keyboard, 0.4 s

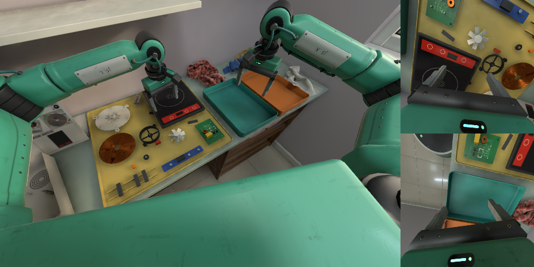R 201 339 443, 0 100 -1, -80 1 60, 100. L -148 397 423, -1 100 0, -72 0 -70, 100. Base. Camera 1356, 0 83 55, 100 0 0

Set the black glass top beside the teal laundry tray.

R> a37 f30 w32 e36 L> a20 f44 w11 q25
